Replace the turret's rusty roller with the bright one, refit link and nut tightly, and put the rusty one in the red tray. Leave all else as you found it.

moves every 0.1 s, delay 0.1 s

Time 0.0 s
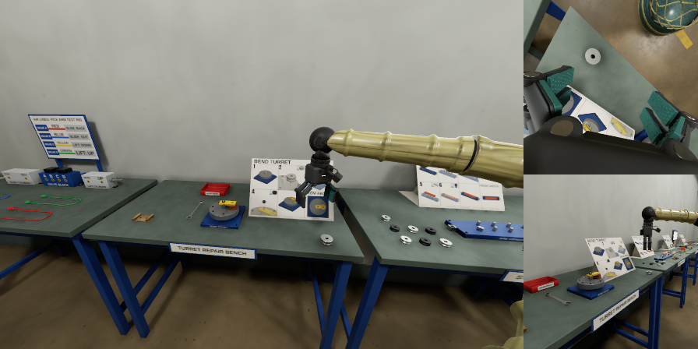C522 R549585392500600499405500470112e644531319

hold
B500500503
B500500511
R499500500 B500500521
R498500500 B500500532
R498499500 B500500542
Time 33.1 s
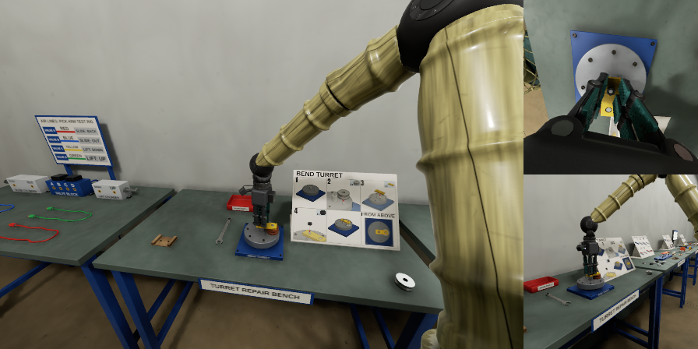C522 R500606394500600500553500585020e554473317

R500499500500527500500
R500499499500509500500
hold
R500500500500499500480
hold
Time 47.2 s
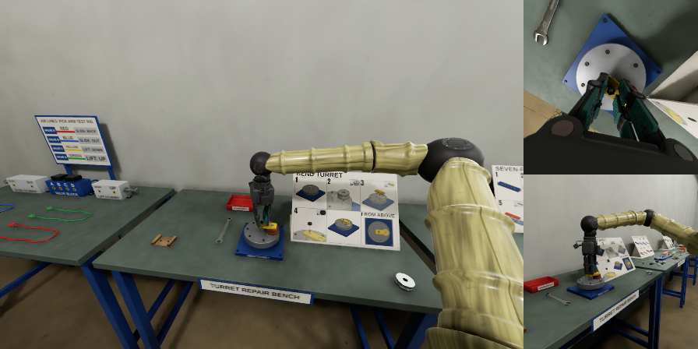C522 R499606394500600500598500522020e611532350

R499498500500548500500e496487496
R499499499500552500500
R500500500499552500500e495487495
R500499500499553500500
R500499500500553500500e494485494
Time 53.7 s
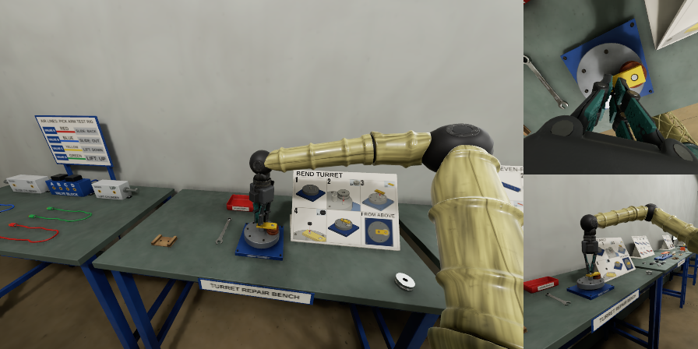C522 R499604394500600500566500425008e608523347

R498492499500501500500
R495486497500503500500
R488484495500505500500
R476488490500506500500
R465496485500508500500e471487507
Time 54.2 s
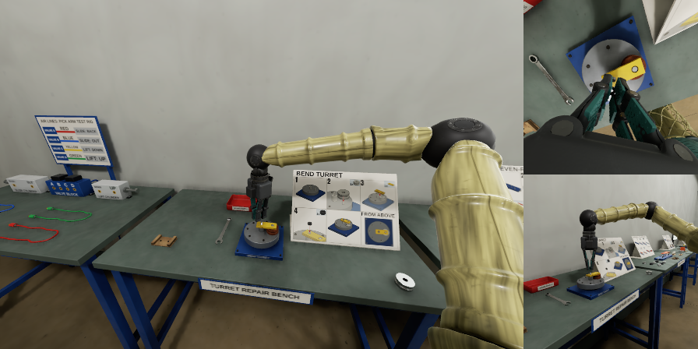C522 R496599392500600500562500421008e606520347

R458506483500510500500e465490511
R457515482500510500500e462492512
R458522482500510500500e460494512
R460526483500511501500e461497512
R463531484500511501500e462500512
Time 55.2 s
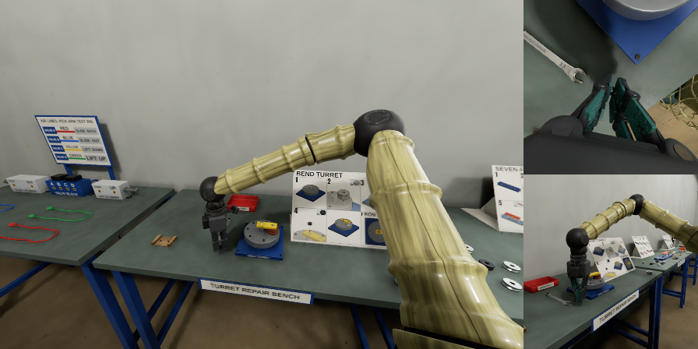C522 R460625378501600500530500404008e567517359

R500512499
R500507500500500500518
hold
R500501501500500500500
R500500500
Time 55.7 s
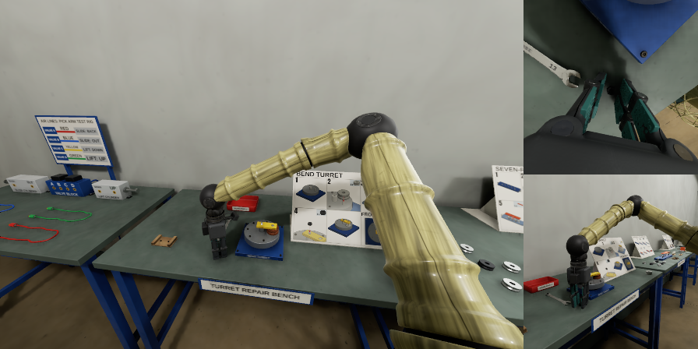C522 R460629377501600500528500404026e566518360

hold
hold
R500493500500501500500
R501483500500502500500
R506468502500505500500e513488490
R512457504500508500518e521485486
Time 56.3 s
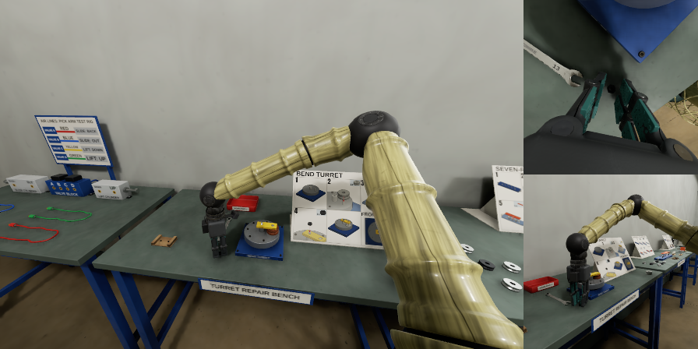C522 R460624378500600500526500403026e568515357

R523455508500510500500e529484483
R532459511500511500500e535486482
R540466514500511500500e540491482
R545472515500511499500e541495482
R549479517500511499500e542499483
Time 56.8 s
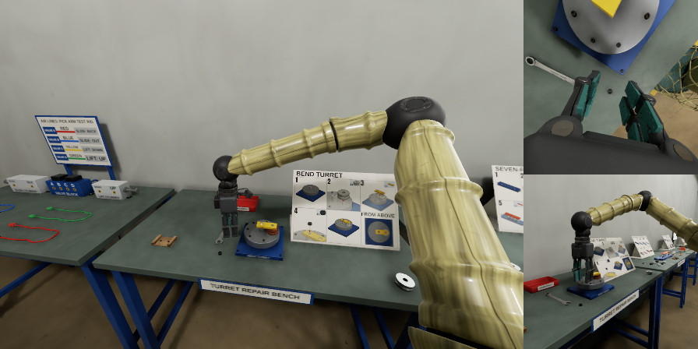C522 R473604382500600500509500400044e583509350

R550485518500511499500e541503484
R549493518500510499500
R546500517499509499500
R533504512500507500500
R519507507500505500500
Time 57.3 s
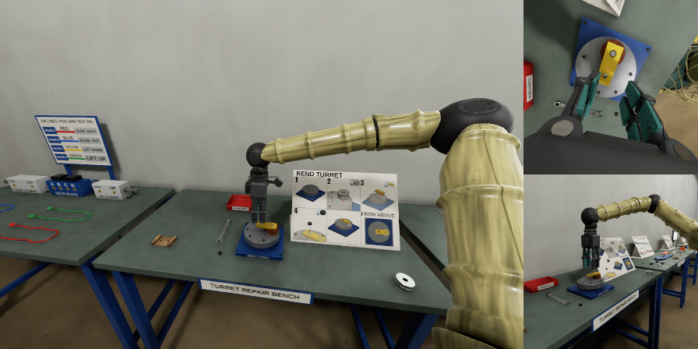C522 R499597391500600500490500401044e605511341

R507506503
hold
hold
hold
R501506500501500499500e500503502
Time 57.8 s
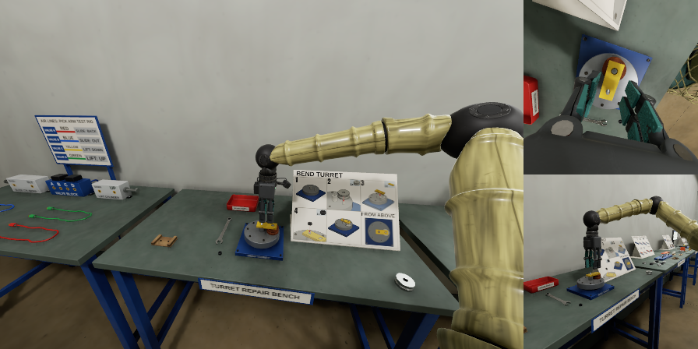C522 R505599393500600499485499401044e608513340

R501512500e500505504
R500517500e499505505
R500517500e498505505
R499515499e498505504
R499511499e499504503
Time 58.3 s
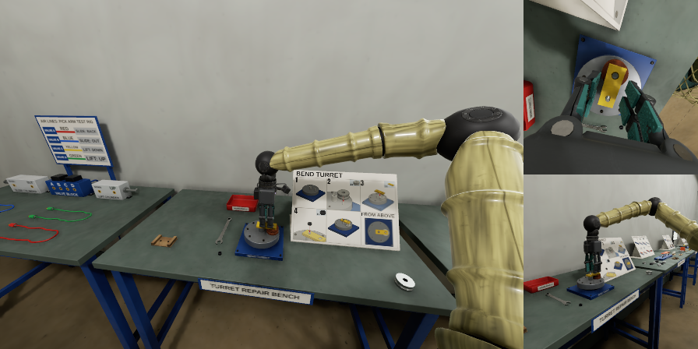C522 R505606393501600500485500401044e608515342

R500505499
hold
hold
R499500500500500500460
R499500500500500500460
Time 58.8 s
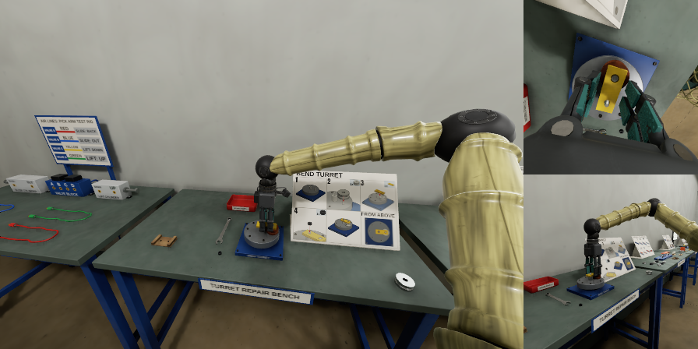C522 R505609393501600500485500401044e608516342

R500500500500500500460
R500499500500500500470
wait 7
R499499499
hold
hold
hold
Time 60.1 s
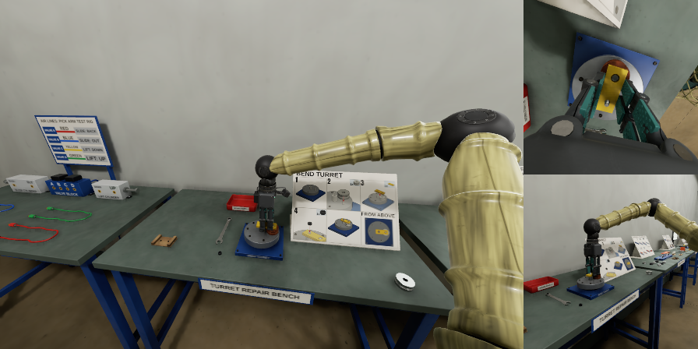C522 R505609393501600500485500401030e608516342

R500495500
R500490500
R500487499
R501485498
R506483494
R514483488e517499488
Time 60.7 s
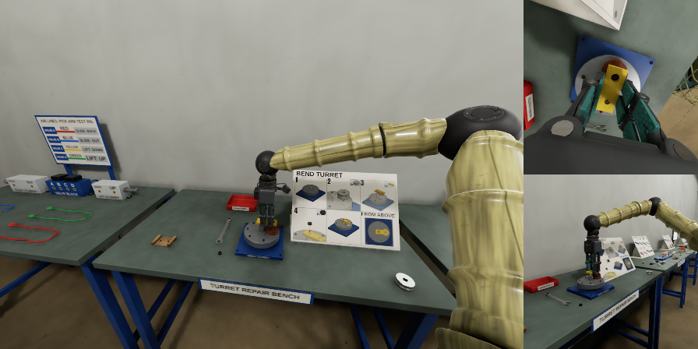C522 R505604393501600500485500401030e608514341

R527488479e531505482
R538497472e541510476
R542507469e544517475
R540516470500500499500e543522477
R536527473e538526482
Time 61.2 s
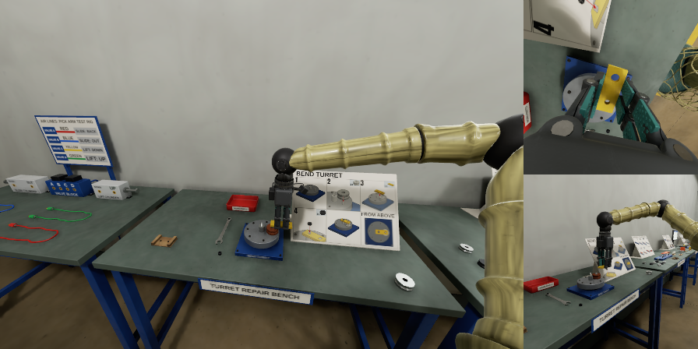C522 R522601380500600501486501401030e630520327

R531535476e532528486
R524541481e523527493
R516543487e515523499
R508536493e506515503
R502525497e501508504
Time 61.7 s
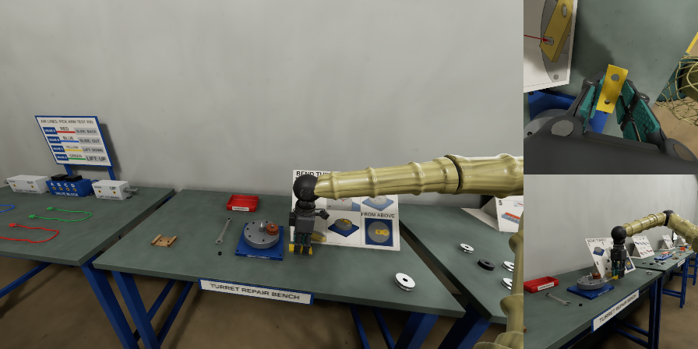C522 R535622369501600500485500401030e642533324

R500514499
R500509500500500500514
R499504500
hold
hold
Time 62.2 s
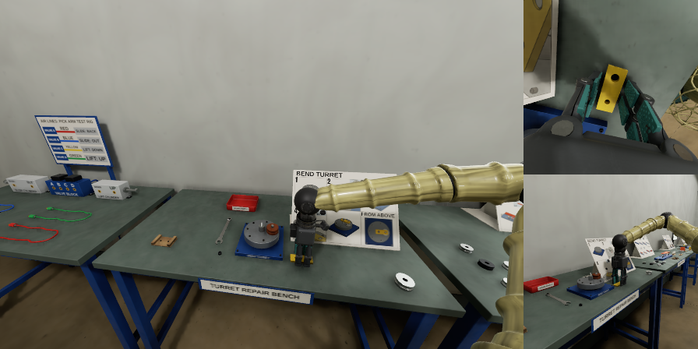C522 R536628369501600500486500401044e641534325

R500500499
hold
hold
hold
R499493500
R499486500
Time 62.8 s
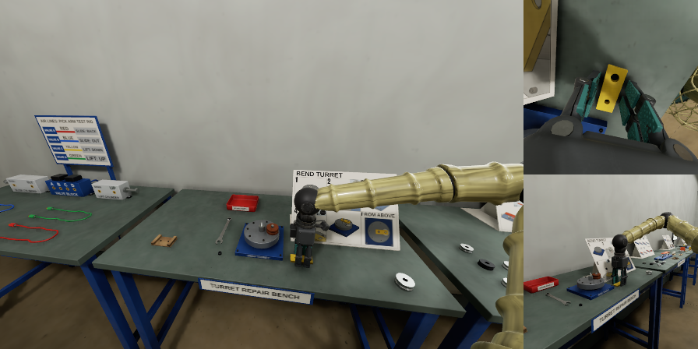C522 R536628369501600500486500401044e641534325

R497474502
R493465505500500500518e496488496
R486460511e488482501
R480461517e480476507
R475465521e473474511
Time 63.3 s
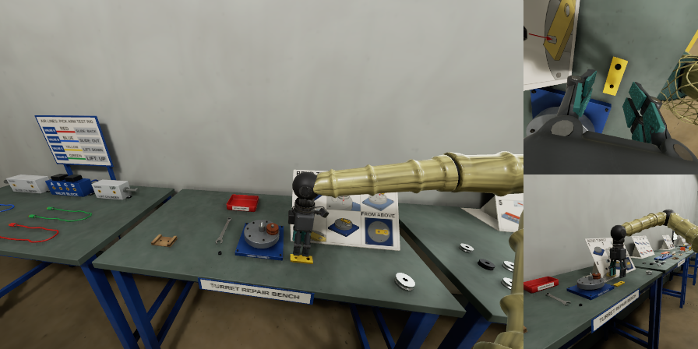C522 R532611373501600500485501401062e637525325

R471470525e468475514
R469476528e465478517
R467482529e463482520
R470495526e467489520
R476505521e473495518
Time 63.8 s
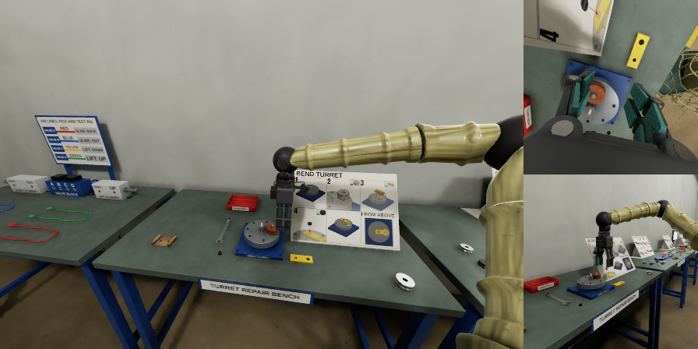C522 R518599386501600500485500401062e622516332

R485511513e484500512
R493512505e493503507
R499508501
hold
hold
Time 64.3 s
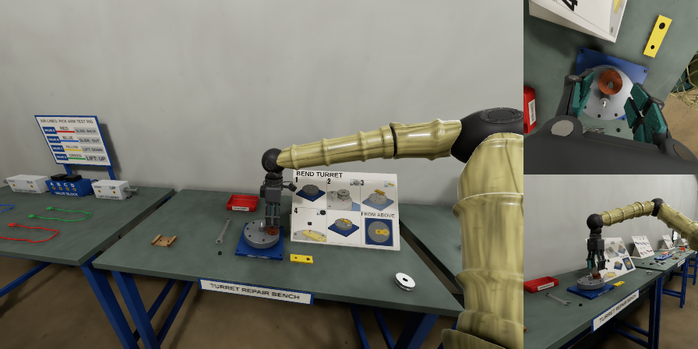C522 R511603392501600500485500401062e613515338

hold
R499504500
R498509500
R498515500
R499518500
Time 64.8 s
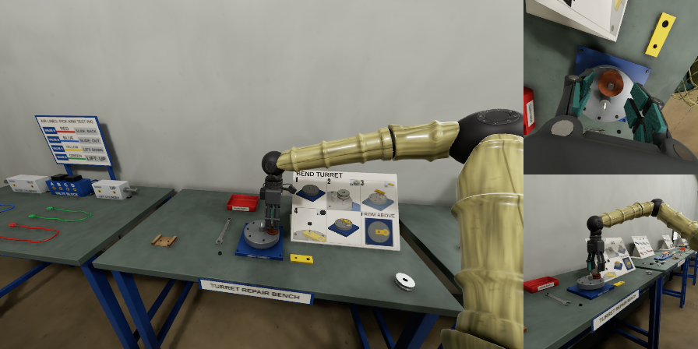C522 R510605392501600500485500401062e613516339

R500517499500500501500
R500514499
R500511499e501506504
R499508500e500505504
R499504500e500503502
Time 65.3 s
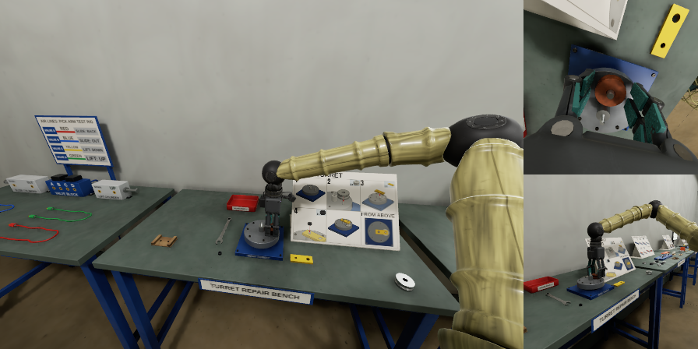C522 R510614392500600500485500401062e613519341

hold
R500500499500500500460
R500500500500500500460
R500500500500500500460
R499499500500500500460
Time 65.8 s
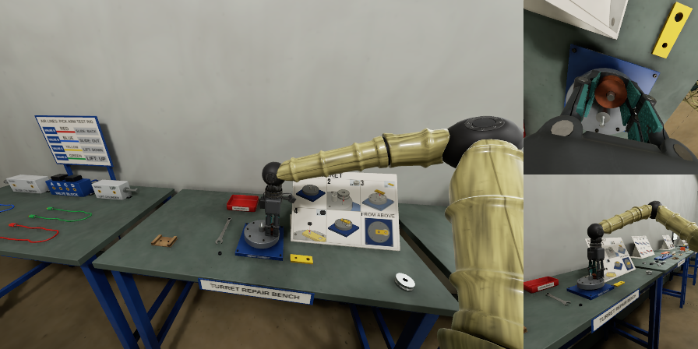C522 R510614392500600500485500401045e613519341

R499499499500500500490
R499499499500500500490
R500499500500500500490
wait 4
R499494499
R499487499
R500481500
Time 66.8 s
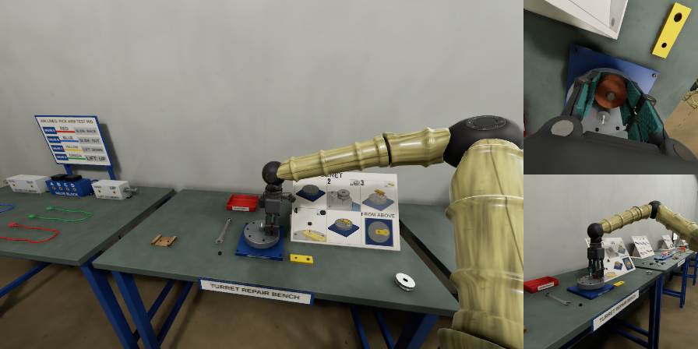C522 R510612392500600500485500401045e613518341

R499478500
R498476502e499494496
R496473508e496494498
R489475521e485493505
R482480533e473493512
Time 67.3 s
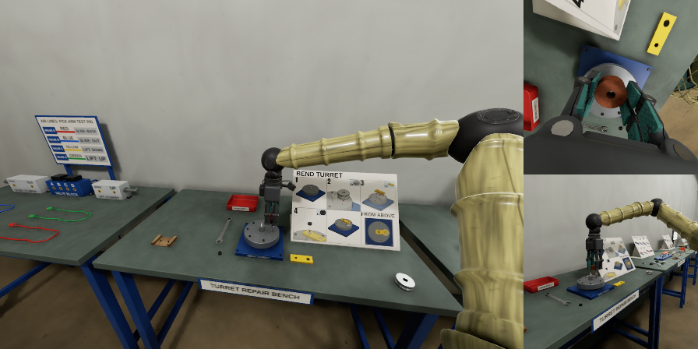C522 R508599397500600500485500401045e610514340

R476489542e465497519
R475496546e463502522
R475501548501501500500e461506523
R475505548e461509523
R475508547e461512523
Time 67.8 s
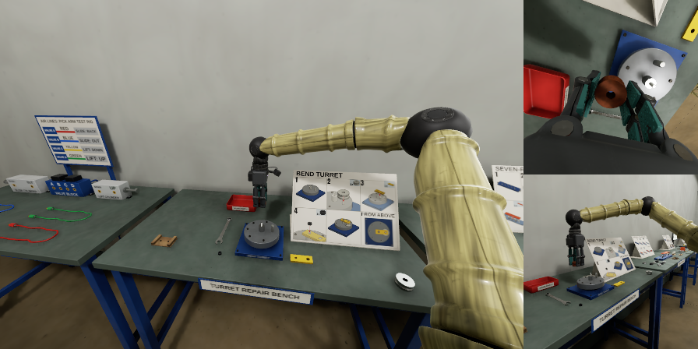C522 R497597419500600499485499401045e594515349

R475510547e460514523
R476513546e459517522
R476514546e458520521
R476516546e457523520
R476517545e456525519
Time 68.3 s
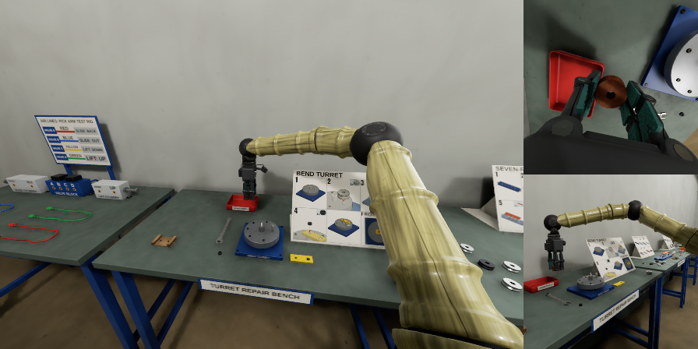C522 R484604444500600499485499401045e572523361

R477518543e456528518
R480519538
R486517527
R492512515
R497505506
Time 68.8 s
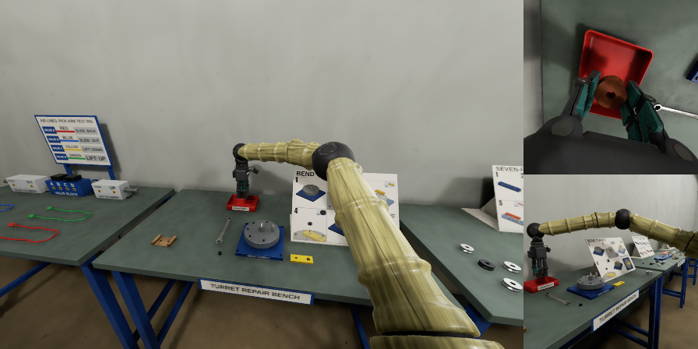C522 R474613463500600499485499401045e550538370

hold
hold
hold
R500505499
R500511499
R500518499
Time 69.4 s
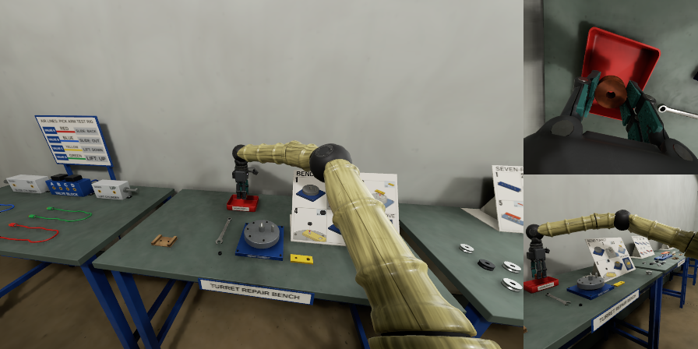C522 R474615464500600501485501401045e548540371

R500521500
R500518500
R500512500
R500507499
R499506499500500500513e502507502
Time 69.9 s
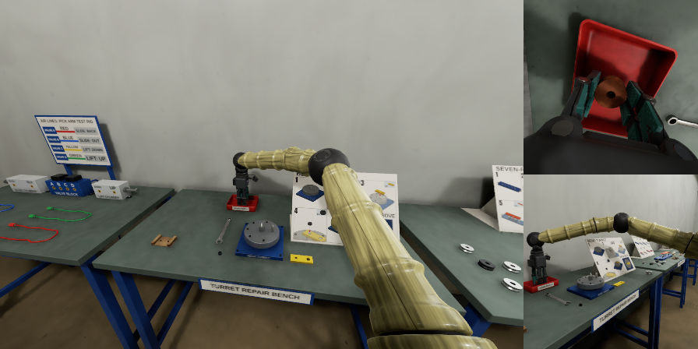C522 R474625464500600500485500401045e548543372

R499504499e501506502
hold
R500499500
hold
hold
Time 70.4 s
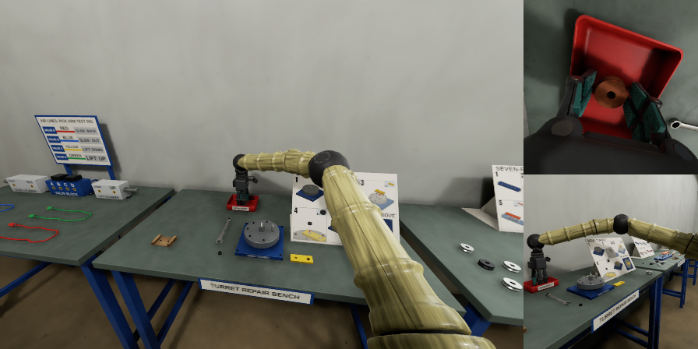C522 R474627464500600500485500401058e549545373

hold
hold
R500492500
R500484499
R500473497
R501466493
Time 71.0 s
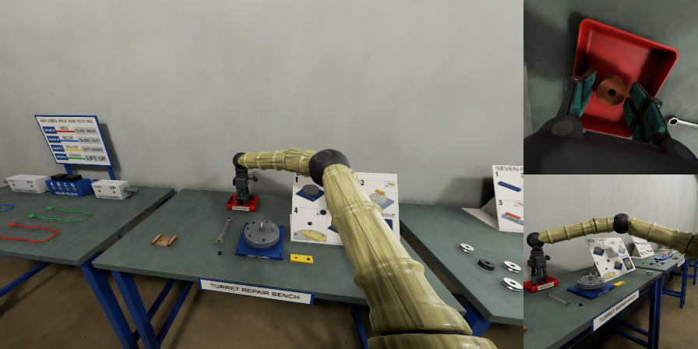C522 R474623464500600500485500401058e549543372

R504463480
R507466466e529470488
R511471457e538469485
R513478452e540471483
R516484450e540474481
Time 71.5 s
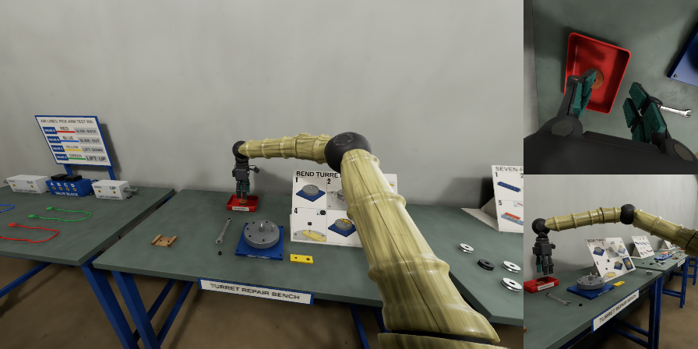C522 R477607451500600501485501401058e560529366

R519488450e540477480
R521490450e541481480
R523492450499500500504e541484480
R525495451e541487479
R527496452e541490479
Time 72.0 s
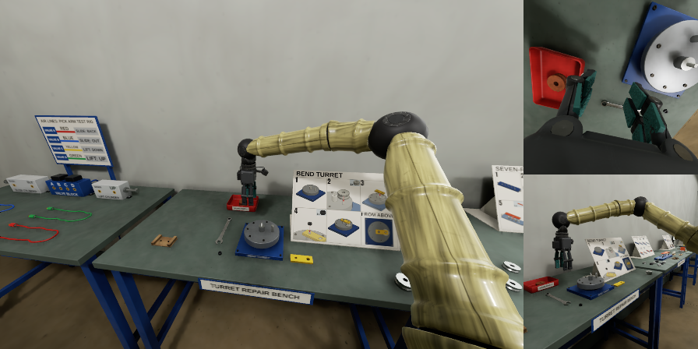C522 R487600425500600502484502401061e582517355

R529498453e541493478
R531499454e541496477
R533500456e542499477
R535500457e543502476
R536501458e543505475
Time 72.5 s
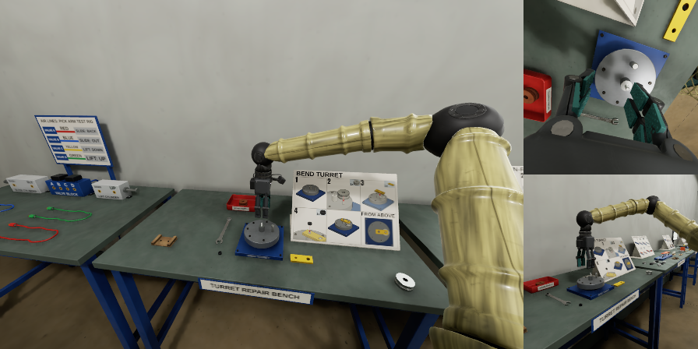C522 R503599400500600501484501401062e605513342

R538502460e544510474
R539503462e545514473
R541504464e546518472
R543504465e547523471
R544505467e547529470
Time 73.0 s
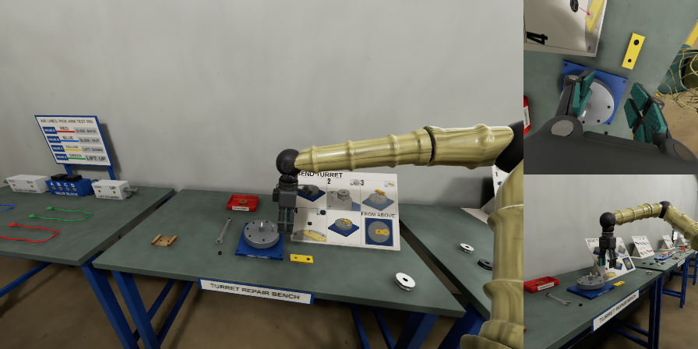C522 R523600379500600501484501401062e630519327

R545506469e547536469
R546506471e546544468
R545506473e544551469
R545506476e540559470
R542506480e534563473
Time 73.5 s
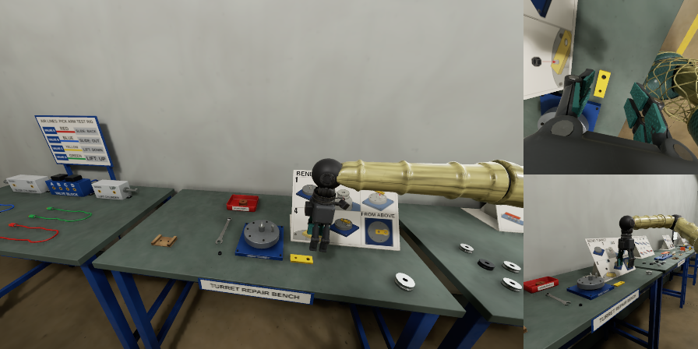C522 R547603362499600501485501401062e655541310

R538506483
R536506485
R535506486
R535507487e509569483
R534506489e505556481
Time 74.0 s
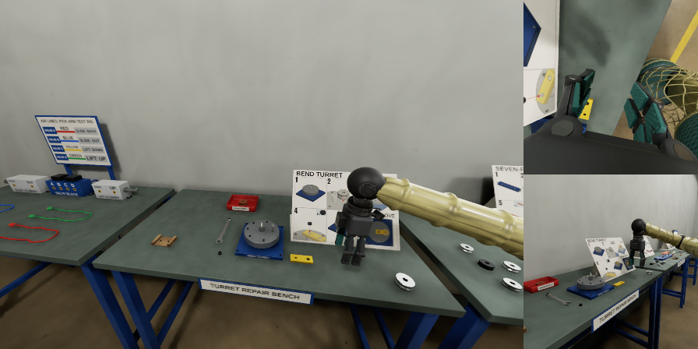C522 R569606352499600501485501401062e670587295

R530505491499500498500e504541481
R524504493e503528484
R519504495e503518485
R519503496e504511483
R519502496e505505481
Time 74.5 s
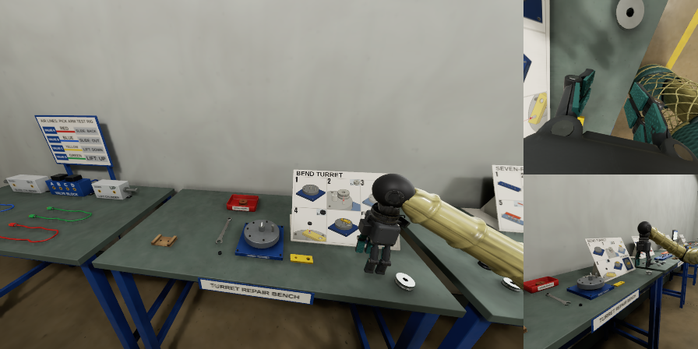C522 R582609348499600500485500401062e672603285

R520504495e507503476
R522504495e506502475
R523504496e505503476
R524504496e504504476
R527504496e504505473
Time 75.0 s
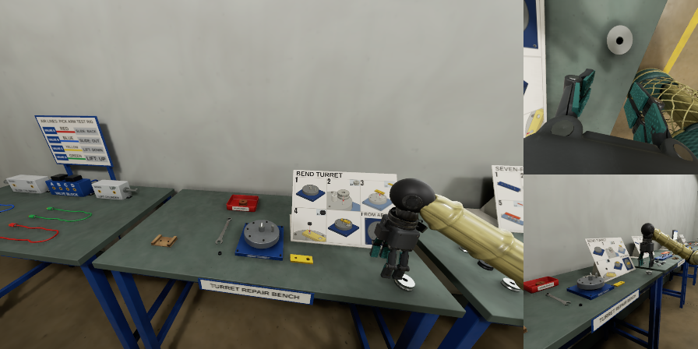C522 R594611346500600500485500401062e675606272

R535507496e504506466
R538509496e503505464
R530509498e503499470
R518507500e503494480
R507503500
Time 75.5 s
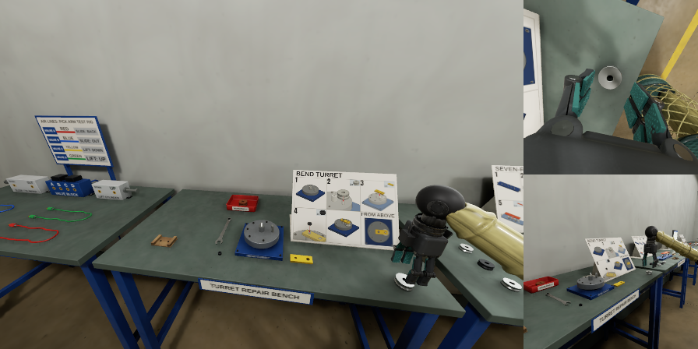C522 R610615344499600500485500401062e676608258

hold
hold
hold
R498505501
R497510502500500499500e501493497
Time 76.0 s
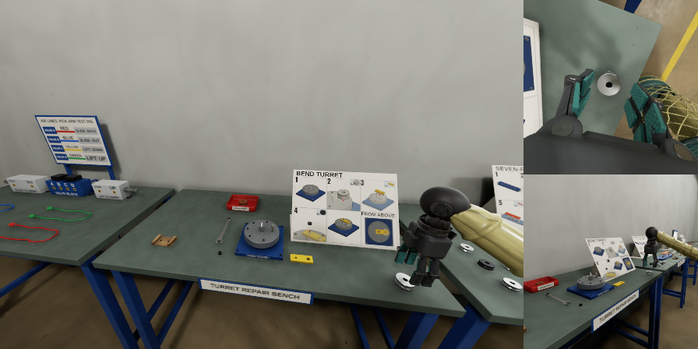C522 R612615344500600500485500401062e677606255

R496515501e502487493
R496518501e503485490
R498517500e503487489
R500514500e501492492
R500511499
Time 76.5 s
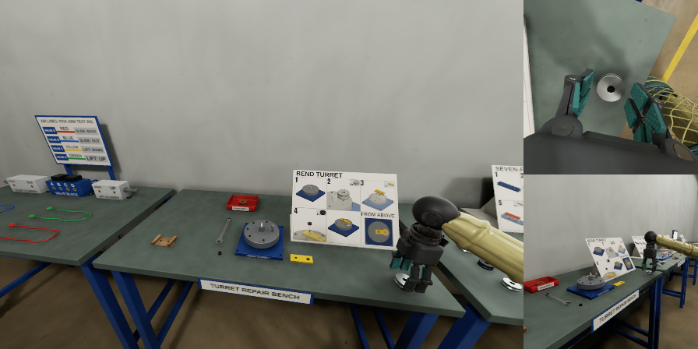C522 R611624345501600500485500401062e678600252

R499509500
R499505500
hold
hold
R500499499501500500460
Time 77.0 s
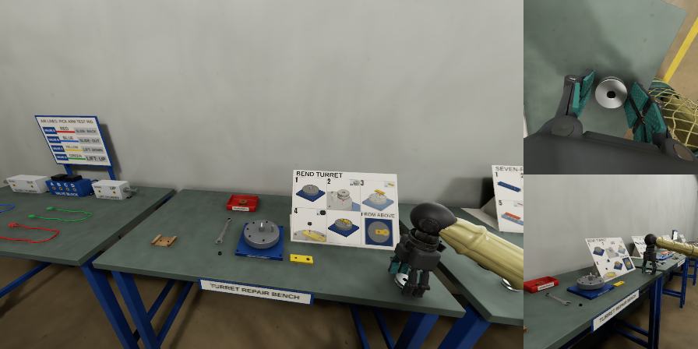C522 R611628345501600500485500401062e678600250

R500500500501500500460
R499500500500500500460
R499499500500500500460
R499499500500500500490
R500499499500500500490
